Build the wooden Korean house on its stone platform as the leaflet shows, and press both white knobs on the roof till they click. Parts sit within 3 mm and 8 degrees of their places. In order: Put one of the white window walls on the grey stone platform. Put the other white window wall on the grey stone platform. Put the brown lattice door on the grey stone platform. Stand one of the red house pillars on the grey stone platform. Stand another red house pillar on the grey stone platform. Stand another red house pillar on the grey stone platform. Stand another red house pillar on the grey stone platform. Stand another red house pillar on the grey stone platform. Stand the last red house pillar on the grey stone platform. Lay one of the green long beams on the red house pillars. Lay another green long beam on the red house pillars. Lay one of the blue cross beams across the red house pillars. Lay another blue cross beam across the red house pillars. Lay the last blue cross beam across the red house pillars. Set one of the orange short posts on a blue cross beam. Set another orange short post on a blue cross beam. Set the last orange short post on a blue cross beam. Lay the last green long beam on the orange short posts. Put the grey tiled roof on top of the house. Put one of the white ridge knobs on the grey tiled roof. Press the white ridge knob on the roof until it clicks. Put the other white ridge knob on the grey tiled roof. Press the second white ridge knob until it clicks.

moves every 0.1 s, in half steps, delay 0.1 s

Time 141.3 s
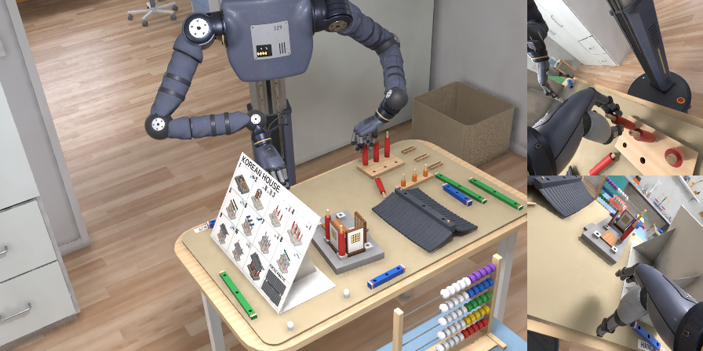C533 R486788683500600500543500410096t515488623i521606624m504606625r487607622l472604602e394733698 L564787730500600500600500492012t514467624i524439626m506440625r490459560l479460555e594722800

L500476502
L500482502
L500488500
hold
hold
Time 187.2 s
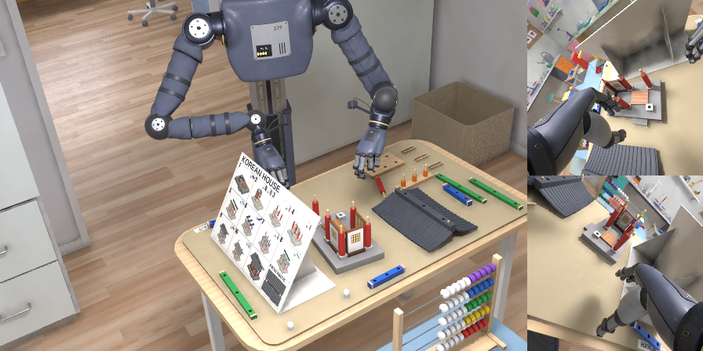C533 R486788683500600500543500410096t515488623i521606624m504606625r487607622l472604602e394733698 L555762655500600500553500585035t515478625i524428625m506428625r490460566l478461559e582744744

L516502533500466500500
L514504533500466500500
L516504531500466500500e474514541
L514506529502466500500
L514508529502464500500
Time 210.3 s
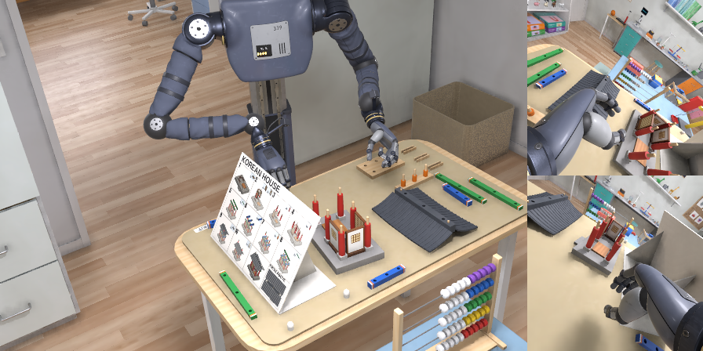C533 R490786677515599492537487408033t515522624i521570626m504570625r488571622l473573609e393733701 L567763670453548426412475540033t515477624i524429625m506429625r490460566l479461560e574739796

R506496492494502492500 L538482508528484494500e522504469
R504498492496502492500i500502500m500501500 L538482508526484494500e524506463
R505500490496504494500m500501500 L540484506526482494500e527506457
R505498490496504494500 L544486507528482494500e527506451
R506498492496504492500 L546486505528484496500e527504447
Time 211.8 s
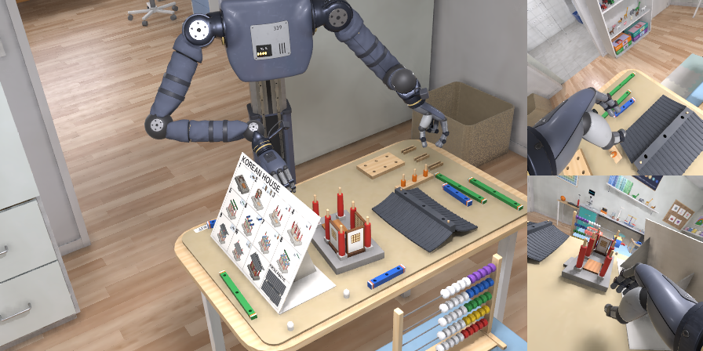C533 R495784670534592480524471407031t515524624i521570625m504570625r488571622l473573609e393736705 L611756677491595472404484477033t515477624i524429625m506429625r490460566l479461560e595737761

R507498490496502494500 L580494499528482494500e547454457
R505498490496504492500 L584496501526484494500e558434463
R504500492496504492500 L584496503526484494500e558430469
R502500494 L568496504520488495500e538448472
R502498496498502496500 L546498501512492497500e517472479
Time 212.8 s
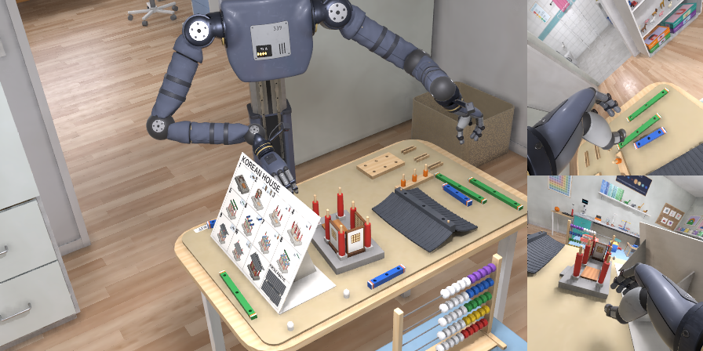C533 R498783667540588475518466408031t515524624i521570625m504570625r488571622l473573609e393738707 L638755678500600500410500457033t515477624i524429625m506429625r490460566l479461560e611719747

L500504500
R500498500e499504490 L500510500e500512500
Re497512488 L500518500e500522500
Re497520490 L500526500e500528500
Re496524492 L500532500e500532500
Re497528490 L500536500e500536500
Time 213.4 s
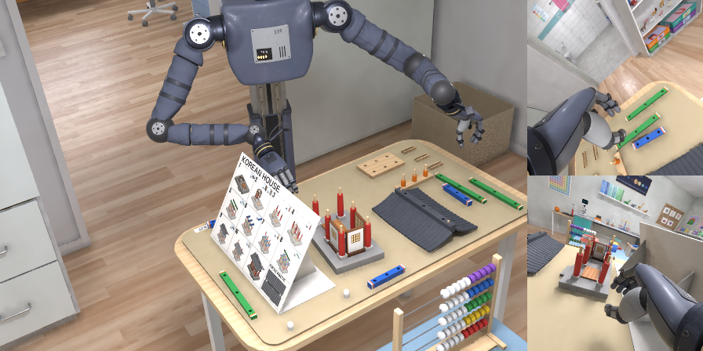C533 R497783667540588475518466408031t515524624i521570625m504570625r488571622l473573609e393740705 L638759678500600500410500457033t515477624i524429625m506429625r490460566l479461560e611723747

Re497532490 L500538500e500538500
Re497532490 L500538500e500540500
Re499532488 L500536500e500540500
Re499530490 L500534500e500536500
R500500500e498526492 L500530500e502530500
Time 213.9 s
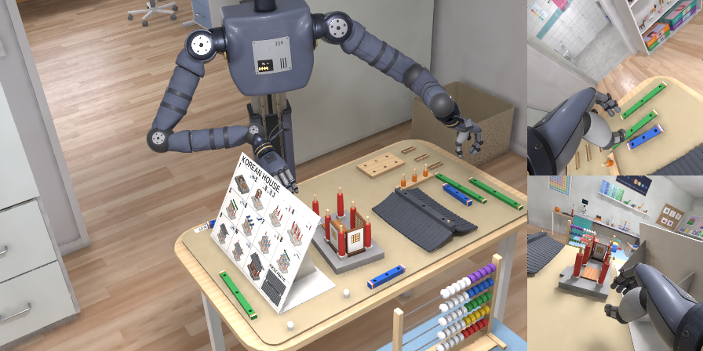C533 R498783667540588475518466408031t515524624i521570625m504570625r488571622l473573609e392748702 L638770678500600500410500457033t515477624i524429625m506429625r490460566l479461560e611733747

Re500520492 L500524500e500524500
R500502500 L500516500e500518500
L498508500
R500500500
hold
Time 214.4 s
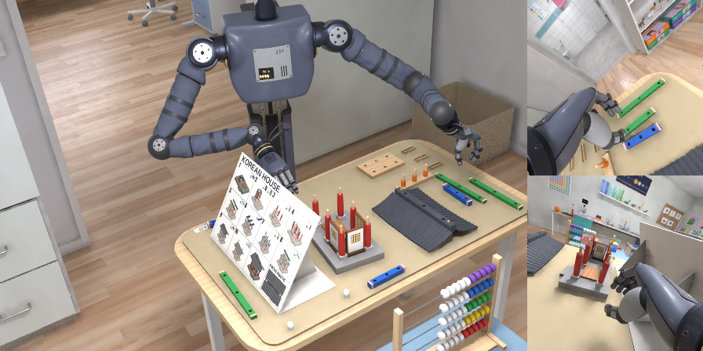C533 R498783667540588475518466408031t515524624i521570625m504570625r488571622l473573609e392753701 L638775678500600500410500457033t515477624i524429625m506429625r490460566l479461560e611739747

hold
hold
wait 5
L520504499500498500500i500499500m500499500
L542510498
L558518497500496500500
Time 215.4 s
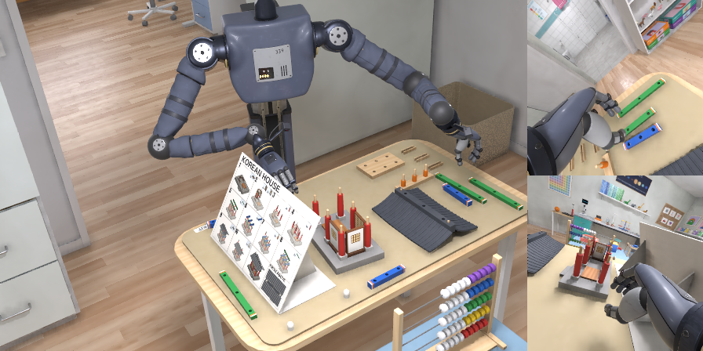C533 R497783667540588475518466408031t515524624i521570625m504570625r488571622l473573609e392753701 L641776678500600500410500456033t515477624i524429625m506429625r490460566l479461560e611739747

L566526496500494500500
L570536494500494500500
L568542494498494498500
L560552494498494498500
L548562495500494498500
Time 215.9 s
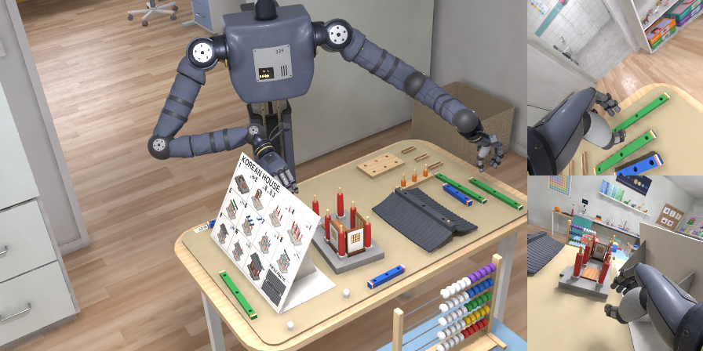C533 R498783667540588475518466408031t515524624i521570625m504570625r488571622l473573609e392753701 L659785677500600500412500452034t515477624i524428626m506428625r490460566l479461560e610738740

L530570496500494498500
L512574497
L502560500498498498500
L498542502
L498532500
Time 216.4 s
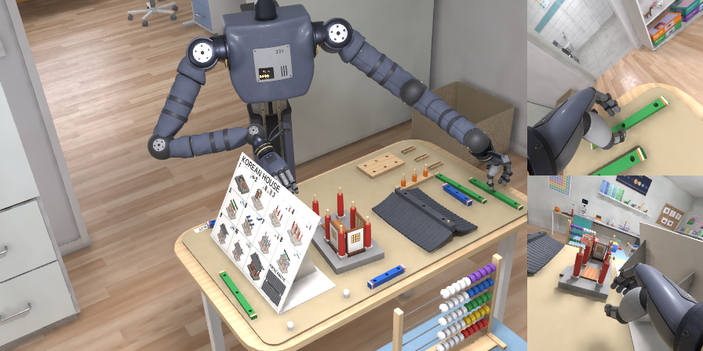C533 R498783667540588475518466408031t515524624i521570625m504570625r488571622l473573609e392753701 L664801676500600500414500449034t515477624i524428626m506428625r490460566l479461560e606741735

L498526500500500500500
L498520500
L500516500
L500508500
hold
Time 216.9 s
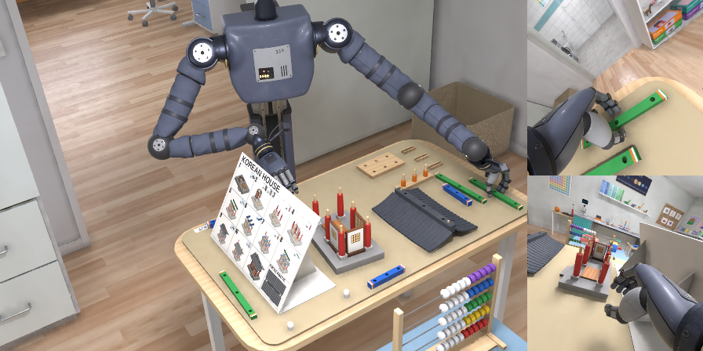C533 R498783667540588475518466408031t515524624i521570625m504570625r488571622l473573609e392753701 L664807676500600500414500448033t515477624i524429625m506428625r490460566l479461560e604743733

hold
hold
Lt500497500i500504500m500504500
Lt500496500i500505500
Lm500505500
Lt500497500i500506500m500505500
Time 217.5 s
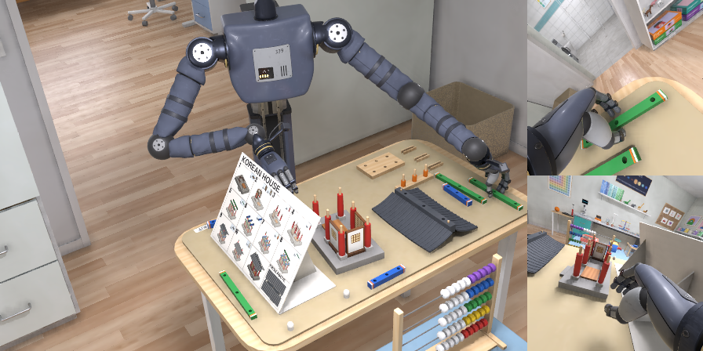C533 R497783667540588475518466408031t515524624i521570625m504570625r488571622l473573609e392753701 L664807676501600500414500448030t515476624i524430626m506431625r490460566l479461560e604743733

Lt500497500i500506500m500505500
Li500506500m500505500
Lt500497500i499506499m500505500
Lt500497500i499506499m500505500
Lt500497500i499506500m500505500
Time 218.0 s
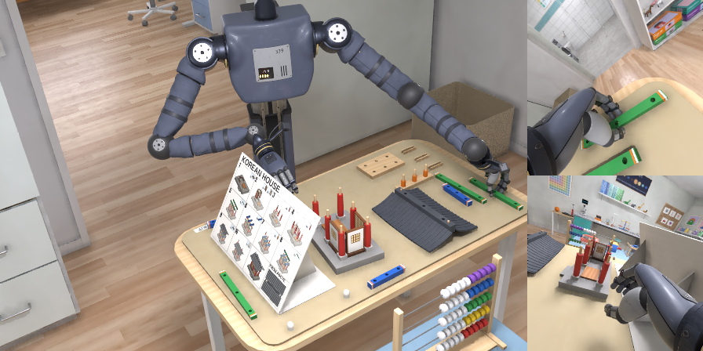C533 R497783667540588475518466408031t515524624i521570625m504570625r488571622l473573609e392753701 L664807676501600500414500448018t515471624i524438625m506439625r490460566l479461560e604743733

Lt500501500i500504500m501500500
Lt500497499i500500499m500501499r500500499
L498500500t501490497i499502498m500503498r500500497l500500498
L498494500t501485496i499504498m499506497l501500497
L500486502r500500497
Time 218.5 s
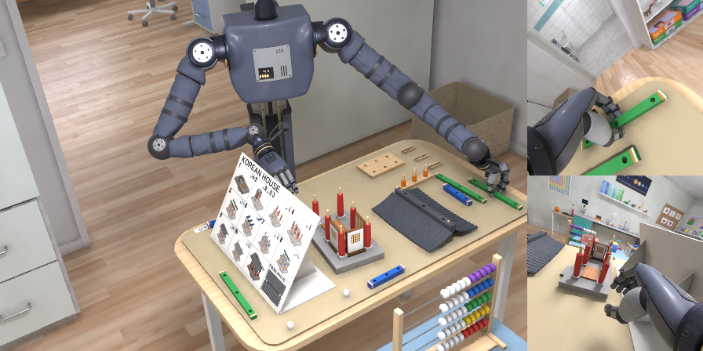C533 R498783667540588475518466408031t515524624i521570625m504570625r488571622l473573609e392753701 L664807676500600500414500449015t515471624i524440625m507441625r490460565l479461559e604743733

L500480504i499506498m499507497r500500497l501499497
L498480502i499507498r500500497e512490509
L498482500r500500497l500500498
L500484498r500500497l500500498
L500490500
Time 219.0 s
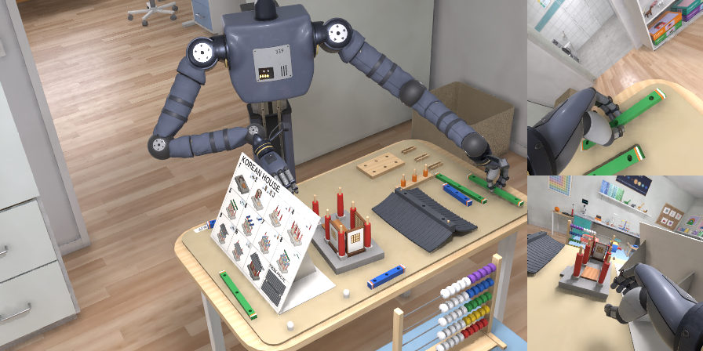C533 R498783667540588475518466408031t515524624i521570625m504570625r488571622l473573609e392753701 L664803677500600500414500449013t516469624i523440625m506441625r490460561l479460555e606741735

L500494500t500488497r500499497l500499498
hold
hold
Lr499499499l500499499
hold
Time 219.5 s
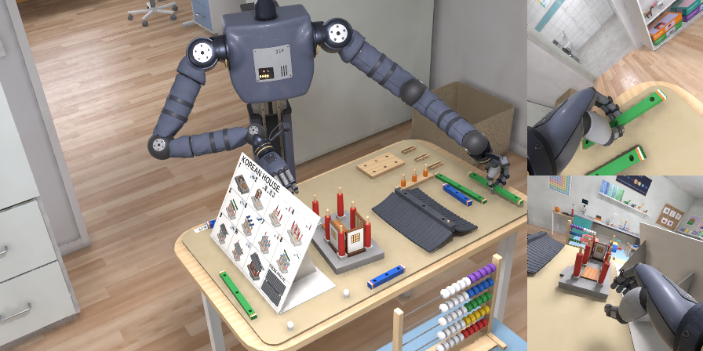C533 R498783667540588475518466408031t515524624i521570625m504570625r488571622l473573609e392753701 L664802677500600500414500448013t515469624i523441625m506441625r490459557l478459552e606741736

hold
Lr500499499l500499499
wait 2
L490482501500508500500
L482464503500516500500
L477448509500524500500
L471440508500530500500
L465440508500532500500
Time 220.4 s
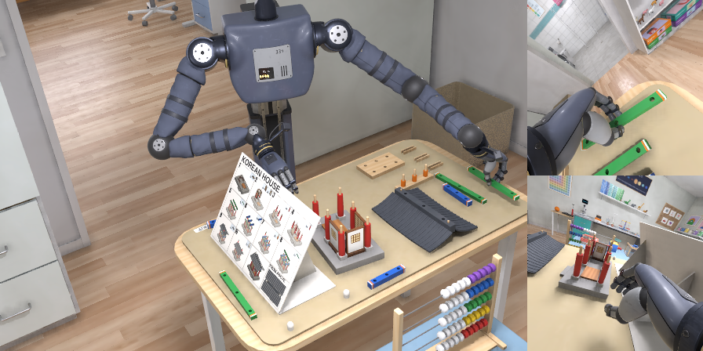C533 R498783667540588475518466408031t515524624i521570625m504570625r488571622l473573609e392753701 L661795677500600500409500458013t515469624i523441625m506441625r490458556l478458551e609740743

L462446506502534502500
L462456504502534502500
L462462500500532500500
L460468498500532500500
L458470496500532502500
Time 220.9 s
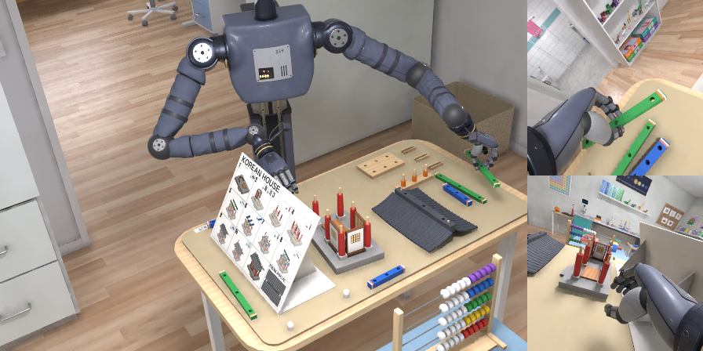C533 R498783667540588475518466408031t515524624i521570625m504570625r488571622l473573609e392753701 L651782678501600500401501488013t515469624i523441625m506441625r490458556l478458551e615734756

L456474495500532502500e514470527
L456474495500532500500
L454474493500534500500
L452476493500534502500
L450478493500532502500
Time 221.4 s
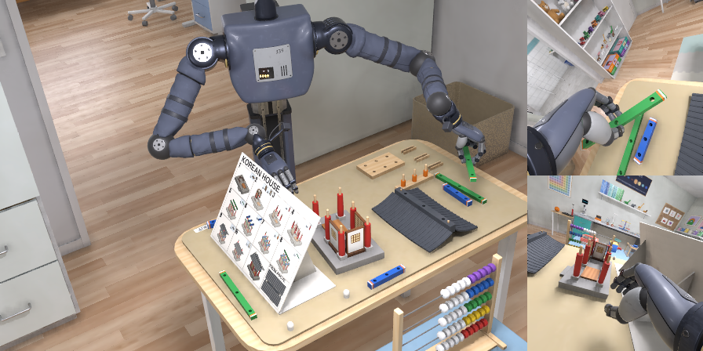C533 R498783667540588475518466408031t515524624i521570625m504570625r488571622l473573609e392753701 L639774677501600500402501518013t515469624i523441625m506441625r490458556l478458551e618726763

L450478491500532500500
L452480493500532500500
L452482493500532502500
L450482495500532502500
L448482493500532500500t500488496m500506498r500499500
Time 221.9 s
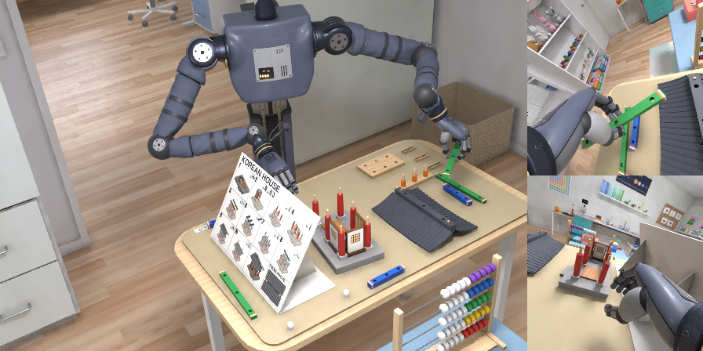C533 R498783667540588475518466408031t515524624i521570625m504570625r488571622l473573609e392753701 L626769675500600500412500547013t515469624i523441625m506441625r490458556l478458551e620721766

L450482493500532500500e508476504
L450486493500532502500
L450488491500534500500
L451490489500534500500
L453490489500532502500
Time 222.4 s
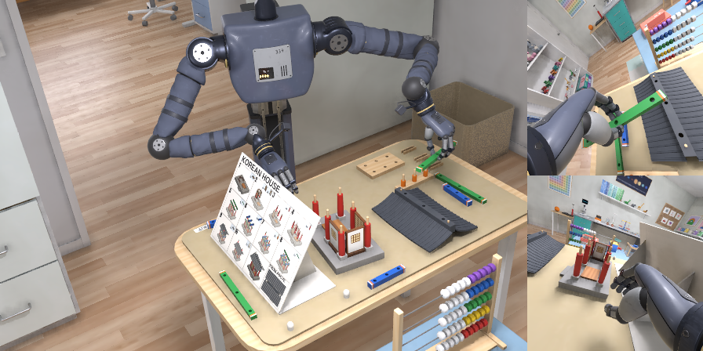C533 R498783667540588475518466408031t515524624i521570625m504570625r488571622l473573609e392753701 L612765673500600500430500572013t514469624i523441625m506441625r490457556l478458551e622716768

L452490491500532502500
L454492491500532500500
L452494491500532500500
L455494489500532500500
L455494487500532502500
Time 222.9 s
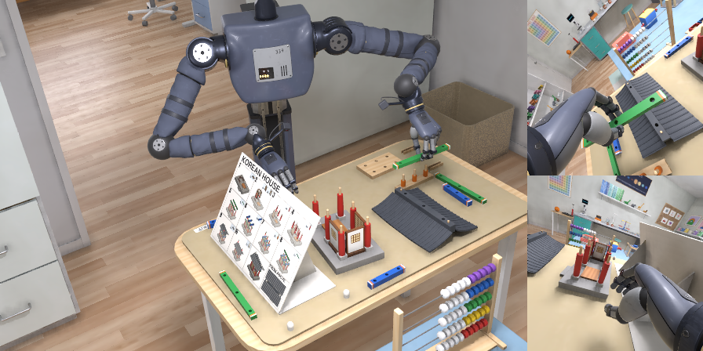C533 R498783667540588475518466408031t515524624i521570625m504570625r488571622l473573609e392753701 L599762670500600500455500589013t514469624i523441625m506441625r490457556l478458551e622715766

L455494487498532502500
L457494485498534500500
L459494484500534500500
L459494484500532500500
L459496482500532502500
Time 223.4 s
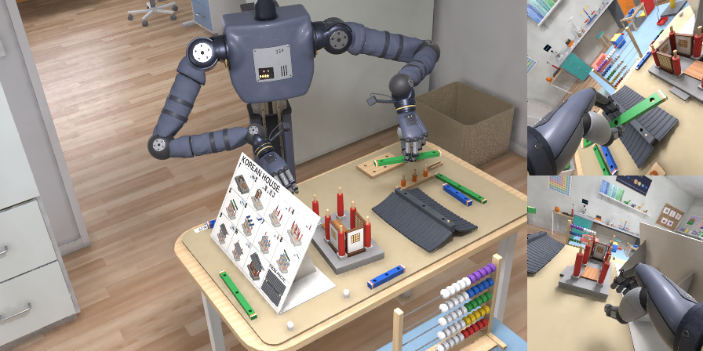C533 R498783667540588475518466408031t515524624i521570625m504570625r488571622l473573609e392753701 L586761666500600500487500599013t514469624i523441625m506441625r490457556l478458551e621720761

L459496480500532502500
L459496478500532500500
L461496474500532500500
L460496472500532500500
L460496472500532500500
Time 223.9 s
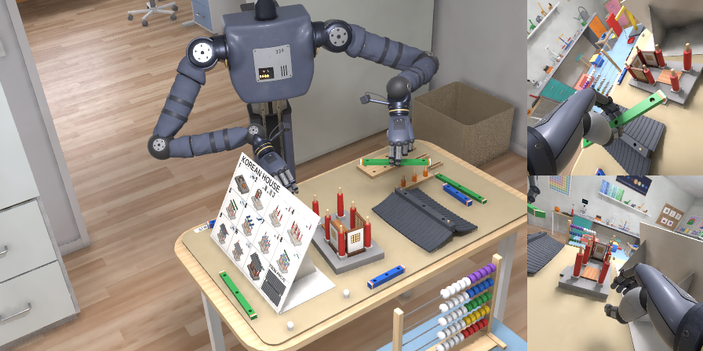C533 R498783667540588475518466408031t515524624i521570625m504570625r488571622l473573609e392753701 L576760661500600500515500599013t514469624i523441625m506441625r490457556l478458551e619726754

L457498473500532502500
L456498471500532502500
L456498471498532500500
L456498469498532500500t502488497
L454500469500532500500
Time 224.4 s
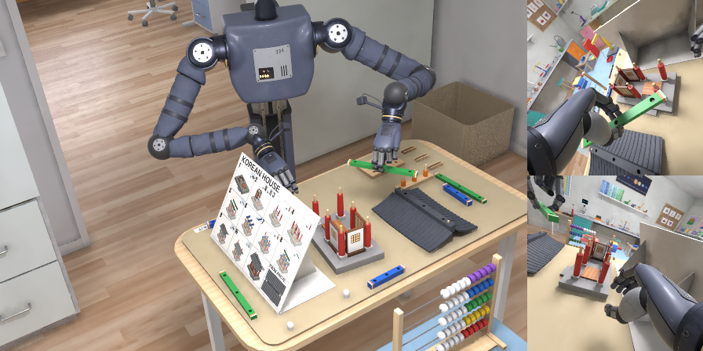C533 R498783667540588475518466408031t515524624i521570625m504570625r488571622l473573609e392753701 L565759653500600500544500590013t514469624i523441625m506441625r490457556l478458551e614732741

L452500469500532500500
L450498469500532500500
L446498467500532500500
L438500460500534500500
L432502456500532500500
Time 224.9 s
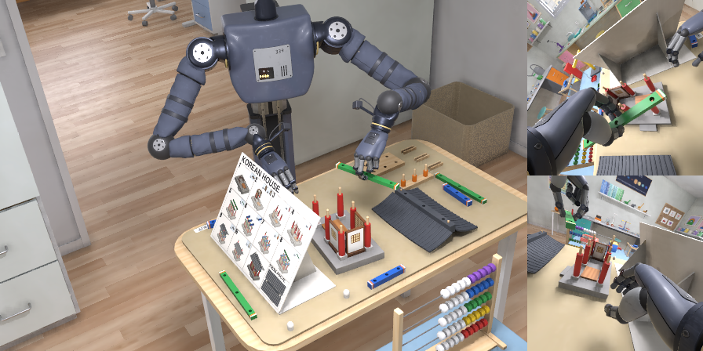C533 R498783667540588475518466408031t515524624i521570625m504570625r488571622l473573609e392753701 L551759644500600500569500573013t515469624i523441625m506441625r490457556l478458551e606736726

L431502450500530500500
L431502446502530500500
L431504446502532500500
L433510452500530500500
L440522462500526502500
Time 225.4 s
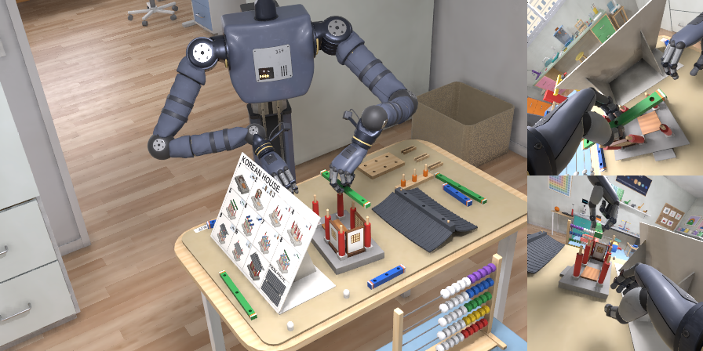C533 R498783667540588475518466408031t515524624i521570625m504570625r488571622l473573609e392753701 L531760629501600502589499546013t515469624i523441625m506441625r490457556l478458551e586735702

L451534473500520500500
L471538486498512500500
L486534495
L496520500
hold
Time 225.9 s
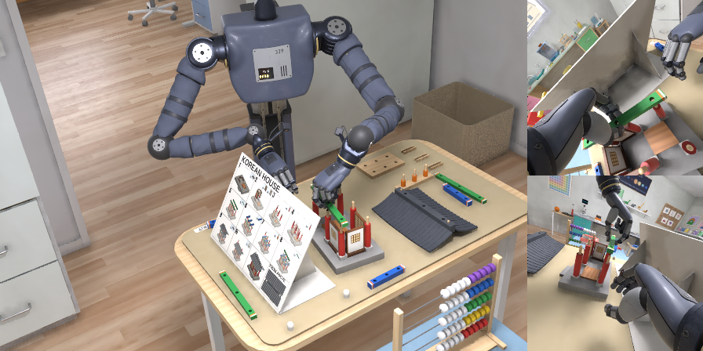C533 R497783667540588475518466408031t515524624i521570625m504570625r488571622l473573609e392753701 L522768624501600502594499535013t515469624i523441625m506441625r490457556l478458551e579737698

L500500500
hold
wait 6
L498500500
L498498500498498502500
L498498500496498502500
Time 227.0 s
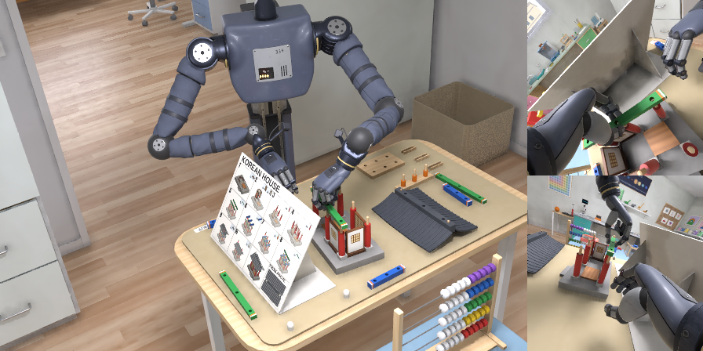C533 R498783667540588475518466408031t515524624i521570625m504570625r488571622l473573609e392753701 L522769624500600501594499535013t515469624i523441625m506441625r490457556l478458551e579737698

L500500500496498502500
L498500500
hold
hold
hold
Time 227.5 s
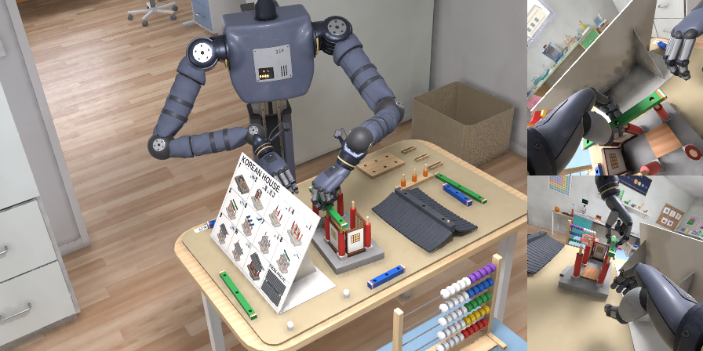C533 R498783667540588475518466408031t515524624i521570625m504570625r488571622l473573609e392753701 L521769624499600499593501536013t515469624i523441625m506441625r490457556l478458551e579738699

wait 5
L500502500
L502502500
L502504500
L500504500
L498506500
L498506500
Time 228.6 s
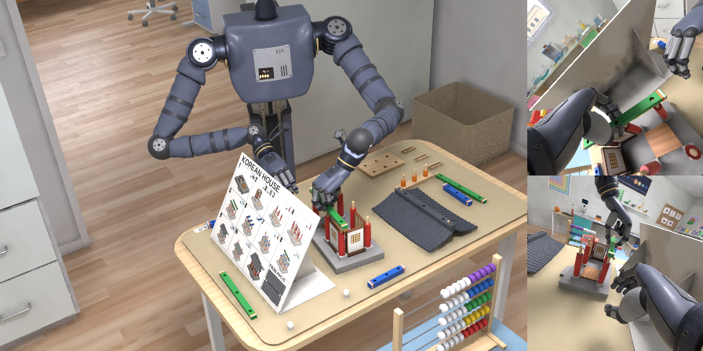C533 R498783667540588475518466408031t515524624i521570625m504570625r488571622l473573609e392753701 L522770624499600499593501536013t515469624i523441625m506441625r490457556l478458551e579738699

L500504500
L500504500
L500504500
L500504500
hold
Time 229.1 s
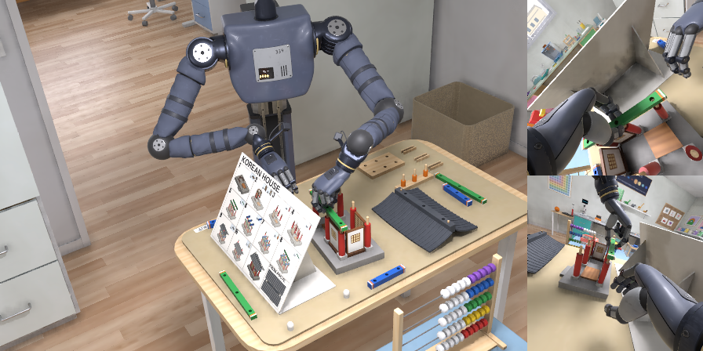C533 R498783667540588475518466408031t515524624i521570625m504570625r488571622l473573609e392753701 L521771624499600499593501536013t515469624i523441625m506441625r490457556l478458551e579739699

hold
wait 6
L500502502
L500506502
L500510500
L502514500
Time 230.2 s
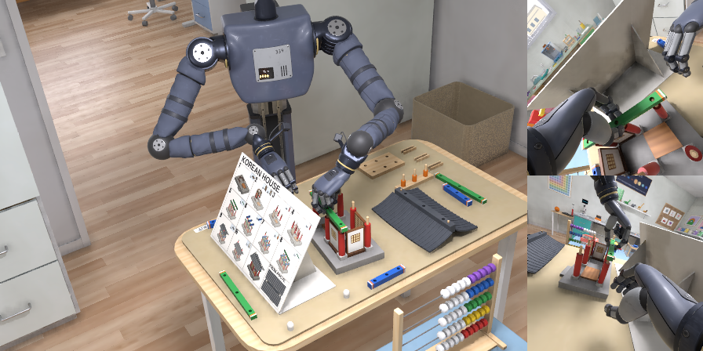C533 R498783667540588475518466408031t515524624i521570625m504570625r488571622l473573609e392753701 L521773624499600499593501536013t515469624i523441625m506441625r490457556l478458551e579739700

L502514500
L500514500
L498512500
L500512500
L502508500
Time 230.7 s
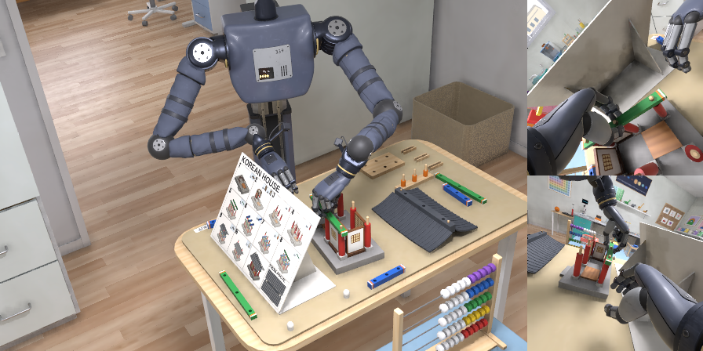C533 R498783667540588475518466408031t515524624i521570625m504570625r488571622l473573609e392753701 L521776624499600499593501536013t515469624i523441625m506441625r490457556l478458551e578740700

L500504500
L500502500
hold
hold
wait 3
Lt500488497m500507497
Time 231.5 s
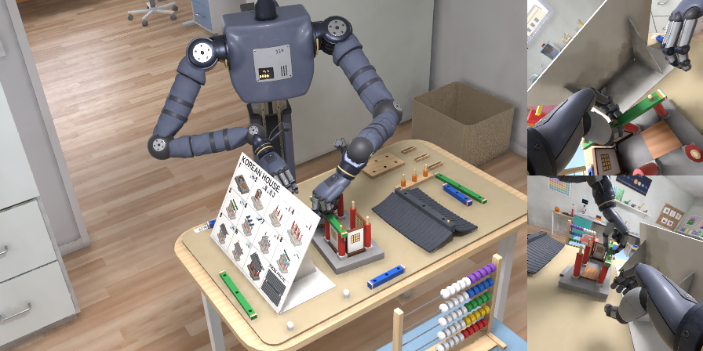C533 R498783667540588475518466408031t515524624i521570625m504570625r488571622l473573609e392753701 L522777624499600499593501536013t515469624i523441625m506441625r490457556l478458551e578741701

hold
Lt500493498i499503499m500504498
Lt500499500i500501500m499500500
Lt500501500i500498500m499498500
Lt500502500i500497500m500497500
Lt500503500i500496500m500496500
Lt500507500i500492500m500491500r500501502l500501501
Lt500505500r500502504l500501502
Lt500503500i500495500r500503505l501502505
